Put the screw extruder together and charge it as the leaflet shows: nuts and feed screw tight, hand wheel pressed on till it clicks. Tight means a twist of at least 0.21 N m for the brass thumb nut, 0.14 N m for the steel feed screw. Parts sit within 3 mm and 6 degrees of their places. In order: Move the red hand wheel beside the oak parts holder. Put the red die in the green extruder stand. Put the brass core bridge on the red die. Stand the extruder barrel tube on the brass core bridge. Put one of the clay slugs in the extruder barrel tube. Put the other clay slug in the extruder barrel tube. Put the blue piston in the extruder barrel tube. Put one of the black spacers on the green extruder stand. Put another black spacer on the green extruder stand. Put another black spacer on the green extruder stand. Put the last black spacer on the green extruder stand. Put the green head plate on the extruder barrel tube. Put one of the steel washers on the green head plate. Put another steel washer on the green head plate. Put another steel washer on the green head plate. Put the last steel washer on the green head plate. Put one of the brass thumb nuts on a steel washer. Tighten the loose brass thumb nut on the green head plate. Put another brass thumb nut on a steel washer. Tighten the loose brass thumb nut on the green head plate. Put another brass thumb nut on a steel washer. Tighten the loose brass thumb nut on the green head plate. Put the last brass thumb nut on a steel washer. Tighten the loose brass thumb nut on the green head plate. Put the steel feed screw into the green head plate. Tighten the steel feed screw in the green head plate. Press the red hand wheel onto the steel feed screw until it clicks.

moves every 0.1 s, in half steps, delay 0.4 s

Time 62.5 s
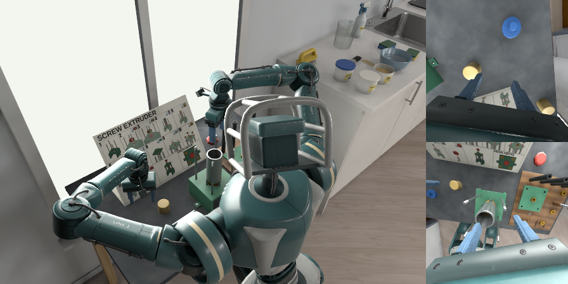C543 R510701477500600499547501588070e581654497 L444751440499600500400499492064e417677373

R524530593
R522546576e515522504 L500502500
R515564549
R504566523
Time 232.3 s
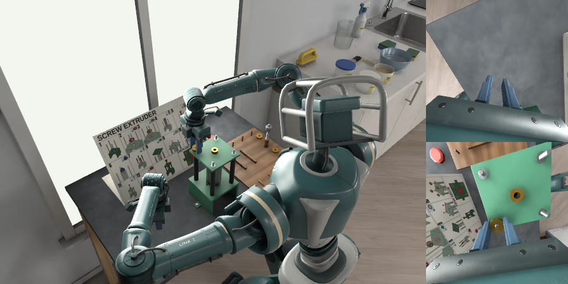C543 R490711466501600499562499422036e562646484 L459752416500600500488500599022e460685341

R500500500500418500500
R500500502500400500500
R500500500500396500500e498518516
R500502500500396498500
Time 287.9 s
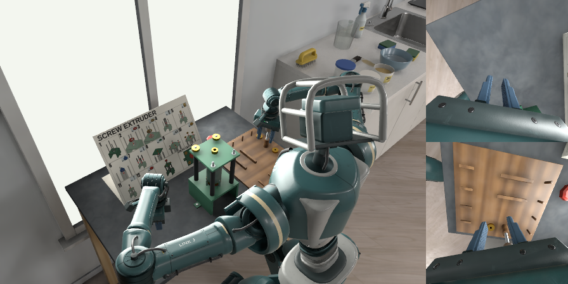C543 R564745517500600500406500534042e639679524 L459752416500600500488500599022e460685341

R531554519500462500500
R515542508500480500500
R504524503
hold
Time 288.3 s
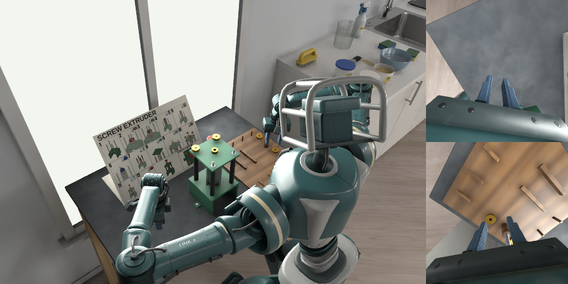C543 R575757524500600500401500484042e648685521 L459752416500600500488500599022e460685341

R500500500
hold
R500500500
R498510500
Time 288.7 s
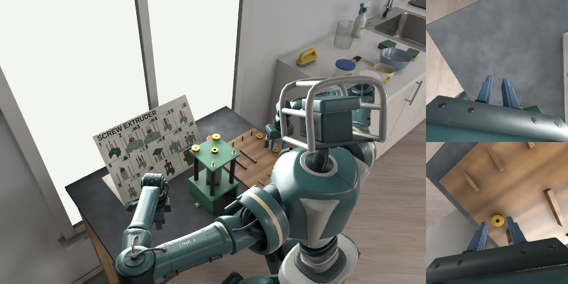C543 R578765525500600500405500470042e649687520 L459752416500600500488500599022e460685341

R498520500
R498524500
R498520500
R500512500
hold
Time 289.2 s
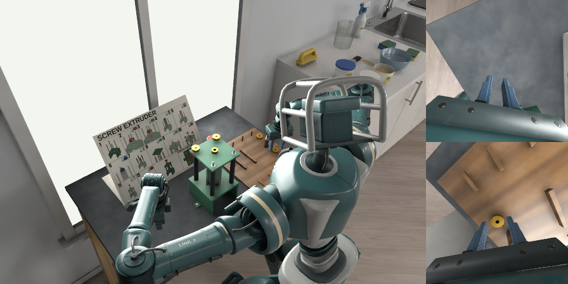C543 R578766525500600500405500470042e649687520 L459752416500600500488500599022e460685341

hold
R500500500500500500460
R500500500500500500460
R500500500500500500460
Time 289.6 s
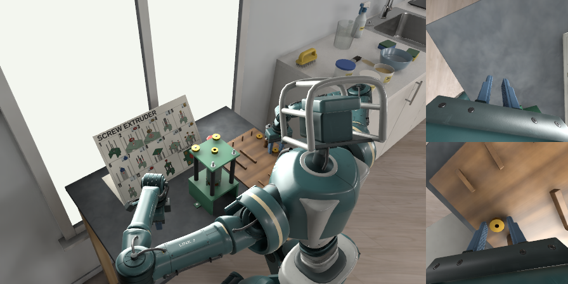C543 R577770525500600500405500470042e648689521 L459752416500600500488500599022e460685341

hold
hold
hold
R500496500
R500476500e507486497
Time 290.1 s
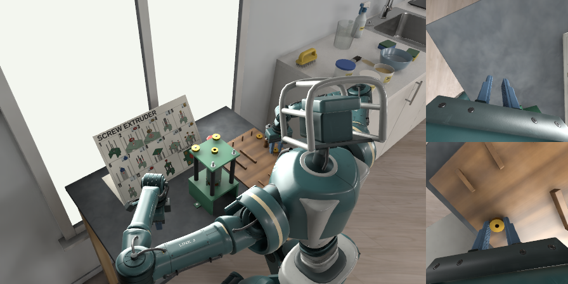C543 R577770525500600500405500470029e648689521 L459752416500600500488500599022e460685341

R500450500
R500430498
R500420500
R500430500
R500446500
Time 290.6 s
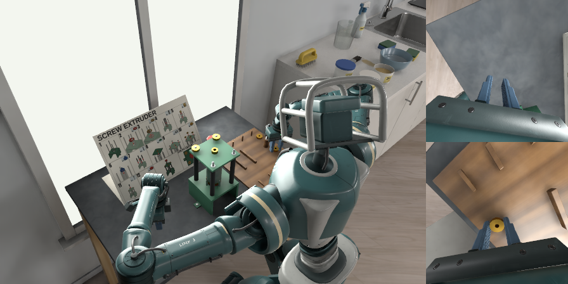C543 R577764526500600500404500470029e649687520 L459752416500600500488500599022e460685341

R500470500
hold
hold
hold
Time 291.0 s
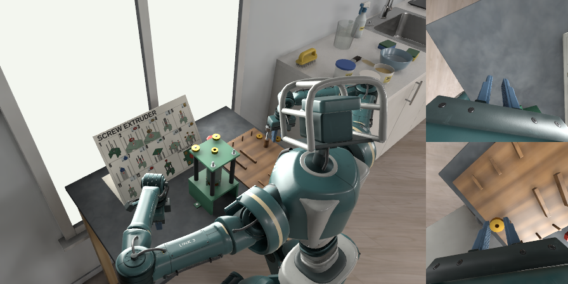C543 R577749525500600500405500470029e652683519 L459752416500600500488500599022e460685341

R495480493500498500500
R491458480500496500500
R478446458500492500500e483474505
R466448434500488500500e468466511
R460450423500484500500
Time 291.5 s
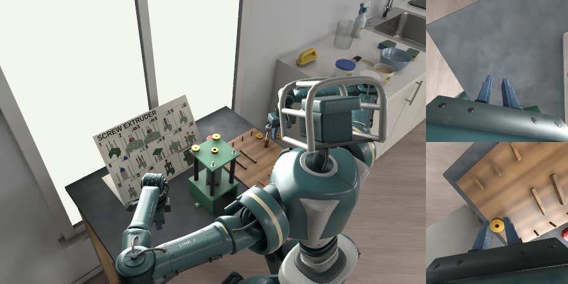C543 R577748525500600500405500470029e651683519 L459752416500600500488500599022e460685341

R458452418498480500500
R456454418498478500500
R456454418500478500500
R454456418498476500500e426454505
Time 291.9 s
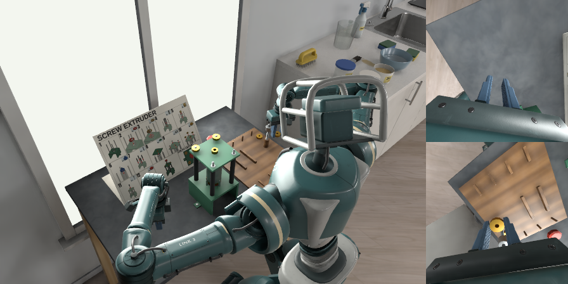C543 R572737515500600501407500463029e645677521 L459752416500600500488500599022e460684341

R452454420498474500500e421452500
R447454423500474500500e416452495
R443454426500474500500e412456490
R438454429498474502500e410460482
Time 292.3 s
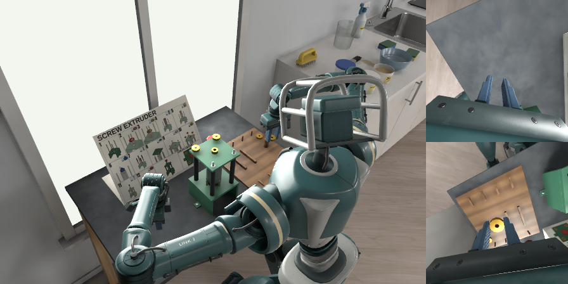C543 R563726497500600500414500448029e630668523 L459752416500600500488500599022e460685341

R436454433498472502500e413464476
R433456437498472500500e412466468
R430456440500474500500
R428454444500476500500
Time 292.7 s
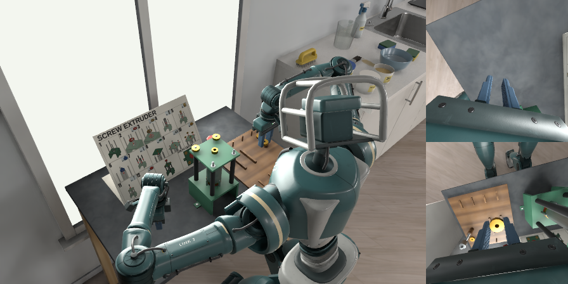C543 R551716480501600500426501432029e611658521 L459752416500600500488500599022e460684341

R423456447500476502500
R421458449500476502500e423482449
R421460451500478500500e426482444
R419464451500480500500e427488438
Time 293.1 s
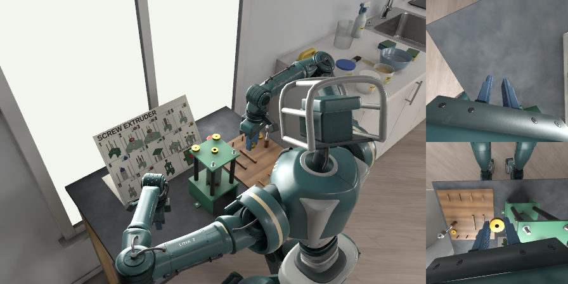C543 R536706467501600500442500419029e591652513 L459752416500600500488500599022e460685341

R421474451500482502500e431496436
R434504459500486502500e443508450
R452532472500490502500
R474546488
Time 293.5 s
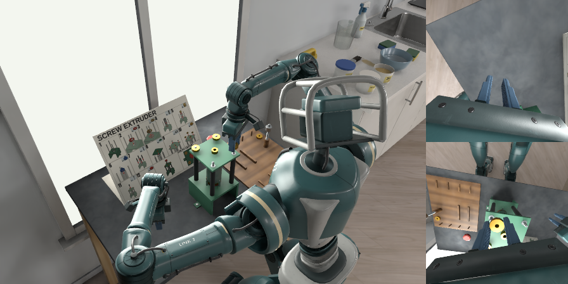C543 R521698457501600500455500411029e578649504 L459752416500600500488500599022e460685341

R492542497
R500524500
R502508500
hold
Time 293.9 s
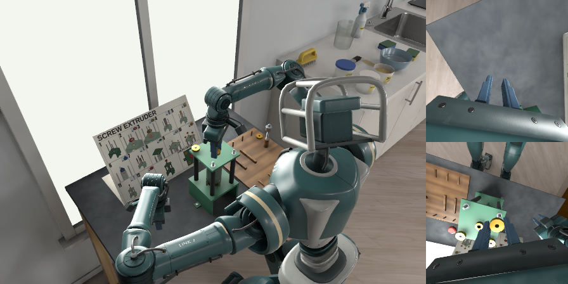C543 R506700448501600500466500406029e564652493 L459752416500600500488500599022e460685341

hold
R498504502
R498508502
R500510502
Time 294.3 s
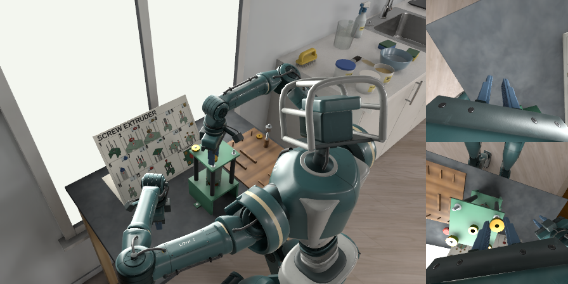C543 R505704448500600499466500406029e564653494 L459752416500600500488500599022e460685341

R502510500
R500508500
R500508500
hold
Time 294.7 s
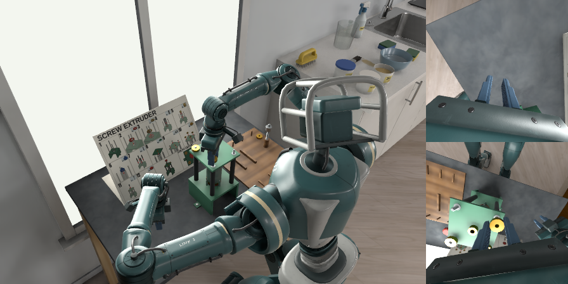C543 R505706448500600499466500406029e564654494 L459752416500600500488500599022e460685341

hold
hold
R500504500
R500510500
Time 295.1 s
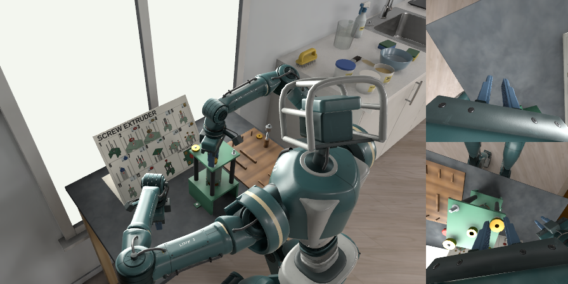C543 R505707448500600500466500406029e564655495 L459752416500600500488500599022e460685341

R500512500e498498498
R500510500500508498500
R500506500500546500500
R500502500500586500500e508476489
R500502500502606500500
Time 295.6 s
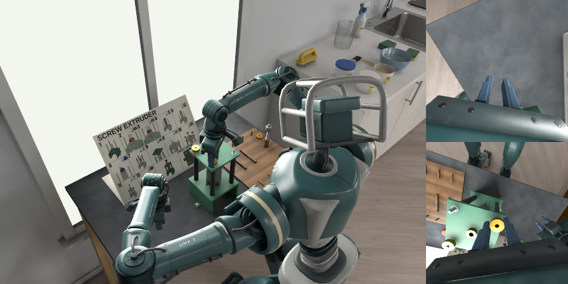C543 R505709448500600499466500406029e564655495 L459752416500600500488500599022e460685341

R500502502502608500500e509470483
R500502502500608500500
R500502500500610500500e509470479
R500502500500610500500
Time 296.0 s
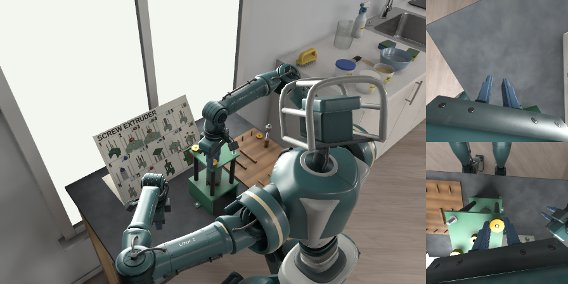C543 R505709448501600499429500429029e565651493 L459752416500600500488500599022e460685341

R500502500500610500500e510468475
R500502500500610500500
R500502500500608500500e511466469
R500502500502608500500
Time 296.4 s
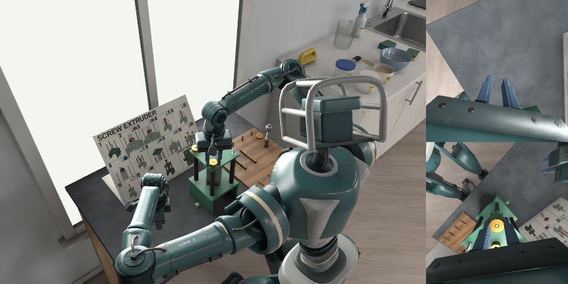C543 R505710448501600500400501504027e567645489 L459752416500600500488500599022e460685341

R500502500502610500500e507482481
R500502500500610502500e503496494
R500502500500610502500e503498496
R500502500500608500500e502498498
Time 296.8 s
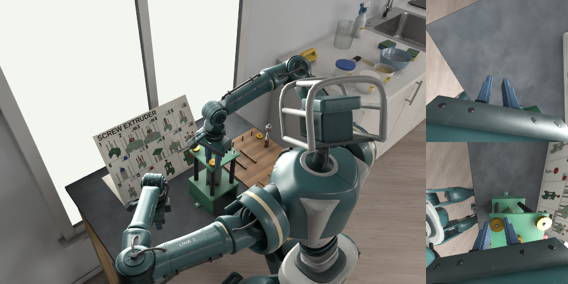C543 R505710448501600499428501569027e568639484 L459752416500600500488500599022e460685341

R500502500500608500500e500500502
R500502500502610500500e500500502
R500502500502610500500e500500500
R500502500502610502500e502498498
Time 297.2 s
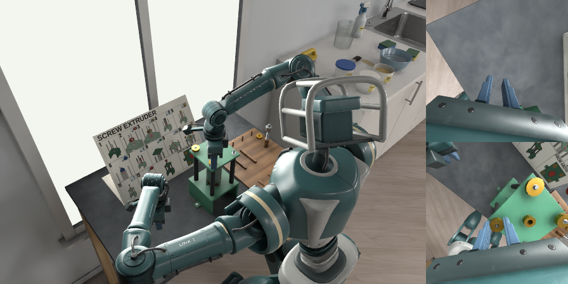C543 R505710448501600500512500599027e569637481 L459752416500600500488500599022e460685341

R500502502500610502500e502500500
R500502502500608500500e500500502
R500502500500610500500e499504506
R500502500500610502500e502500500
